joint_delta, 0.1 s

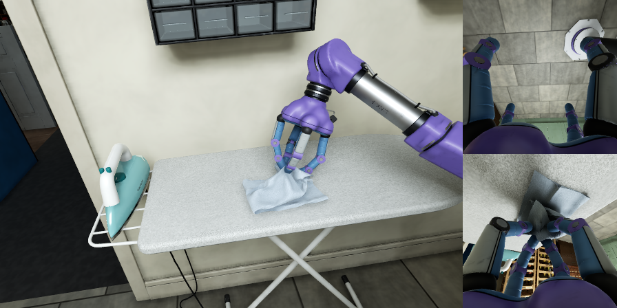R joints 30 22 87 102 -138 -59, 644 -303 957, 13 44 -89, -54 78 31, 23, tips 0 -35 179, 34 0 179, 6 8 176, -7 -6 176. L joints -13 129 122 -81 69 -80, 444 406 1080, 0 0 -100, 0 -100 0, 195, tips 0 110 179, 110 0 179, 0 -110 179, -110 0 179. Camera 360 209 1357, 58 -63 -52, -76 -65 -7

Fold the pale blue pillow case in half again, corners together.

R493498517507492515485t500499500i500500500m495491495r509506495 L501498500498501500500
